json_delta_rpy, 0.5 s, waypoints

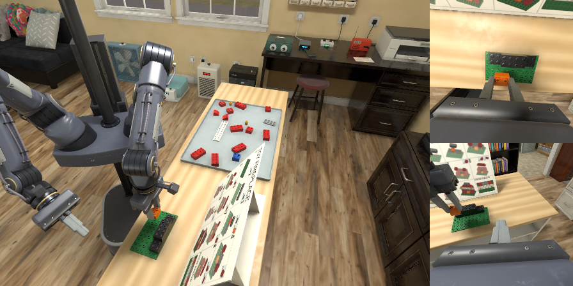R 578 -46 127, 61 59 -53, 69 -72 0, 0. L 539 148 89, -1 0 -100, 81 -59 0, 31. Base. Camera 1012 210 765, -72 22 -66, 29 96 0

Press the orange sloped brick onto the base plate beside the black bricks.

{"right": {"position": {"x": 0.3, "y": 0.0, "z": -0.3}, "grip": 0.01}, "left": {"position": {"x": 22.9, "y": -13.2, "z": -48.4}, "rotation": {"roll": 0.0, "pitch": -0.4, "yaw": 0.5}, "grip": 0.00}}
